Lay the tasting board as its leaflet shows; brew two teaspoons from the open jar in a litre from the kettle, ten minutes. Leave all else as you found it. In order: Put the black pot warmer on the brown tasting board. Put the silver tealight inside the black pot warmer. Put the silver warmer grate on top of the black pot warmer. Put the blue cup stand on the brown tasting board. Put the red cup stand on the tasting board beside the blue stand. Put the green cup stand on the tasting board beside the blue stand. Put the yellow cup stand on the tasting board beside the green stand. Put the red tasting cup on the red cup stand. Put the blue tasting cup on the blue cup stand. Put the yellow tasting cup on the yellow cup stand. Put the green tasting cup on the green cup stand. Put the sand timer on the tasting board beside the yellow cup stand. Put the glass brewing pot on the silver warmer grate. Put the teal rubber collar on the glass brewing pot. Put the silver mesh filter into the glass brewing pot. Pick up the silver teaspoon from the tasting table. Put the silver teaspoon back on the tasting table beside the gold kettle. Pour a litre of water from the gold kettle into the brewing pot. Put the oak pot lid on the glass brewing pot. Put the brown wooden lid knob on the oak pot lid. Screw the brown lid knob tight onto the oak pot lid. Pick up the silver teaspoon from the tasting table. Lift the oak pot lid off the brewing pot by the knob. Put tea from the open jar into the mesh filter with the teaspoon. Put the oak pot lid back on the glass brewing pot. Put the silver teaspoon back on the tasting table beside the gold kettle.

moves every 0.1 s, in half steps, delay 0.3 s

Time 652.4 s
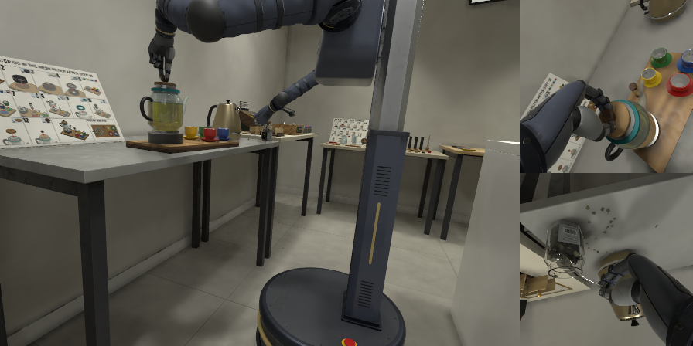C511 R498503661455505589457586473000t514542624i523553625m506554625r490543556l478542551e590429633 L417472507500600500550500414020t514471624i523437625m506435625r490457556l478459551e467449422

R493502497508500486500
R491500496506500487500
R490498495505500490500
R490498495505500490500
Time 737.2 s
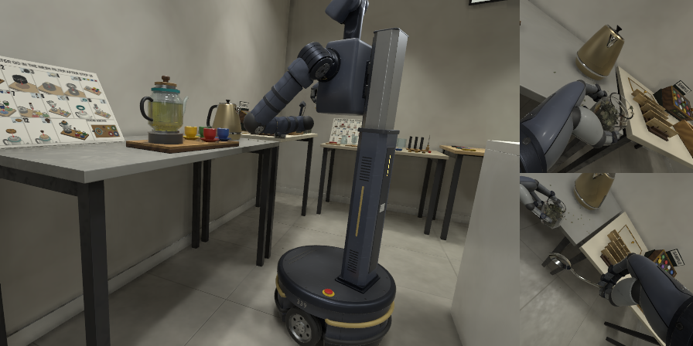C511 R585472685512598516403508522000t514542624i524552624m506554626r490543556l478542551e680443670 L531514645499526596600500501056t514488624i523418625m506417625r490458556l478459551e495506551

Ri498493498m500492496 L501556497e509512487
L499554498e510510489
L500554500e511510491
L500554500t502476496i500512499m500512498e510510494
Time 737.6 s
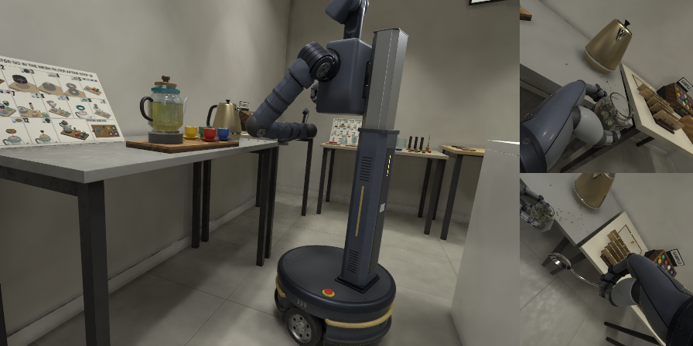C511 R585472685512598516403508522000t514542624i524552624m506554626r490543556l478542551e680443670 L534523640499526597600500501056t515489625i523418625m506417625r490457556l478459551e498510547

L498554501e511510495
L497554499e514510496
L499554498e514510496
L500554500e516512499
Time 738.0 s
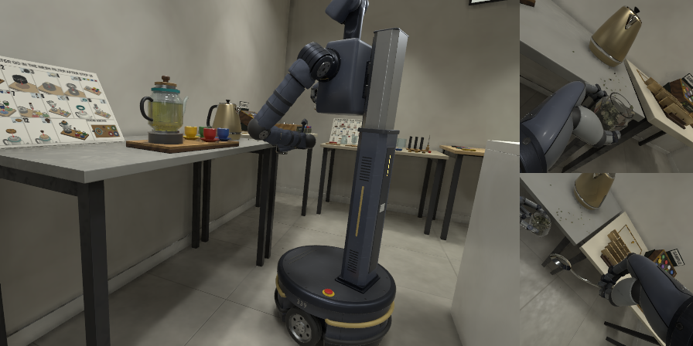C511 R585472685512598516403508522000t514542624i523553625m507554625r490543556l478542551e680443670 L534535640499526597600500501056t515489625i523418625m506417625r490457556l478459551e500512545

L500552500e516512499
L499548498e514510500
L499536498e510506501
L500522500
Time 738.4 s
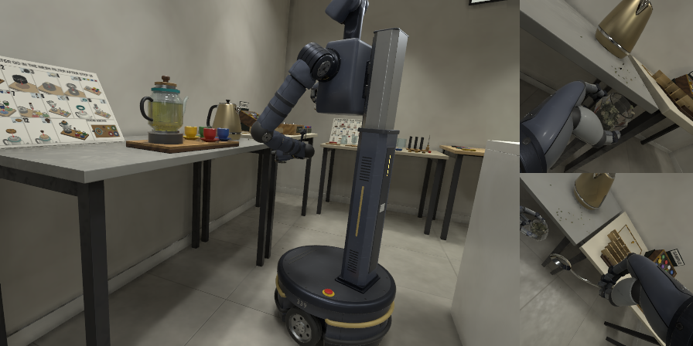C511 R585472685512598516403508522000t514542624i523553625m507554625r490543556l478542551e680443670 L534548641499526597600500501056t515489625i524418625m506417625r490457556l478459551e504515545

L500510500
hold
hold
hold
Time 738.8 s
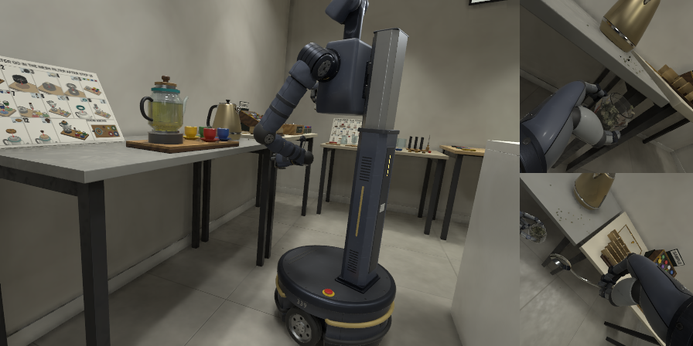C511 R585472685512598516403508522000t514542624i523553625m507554625r490543556l478542551e680443670 L534555641499526597600500501056t515489625i524418625m506417625r490457556l478459551e506516545

R486504497 L496498500
R470508493 L491498501
R445518487 L481498503
R424524484 L474496504
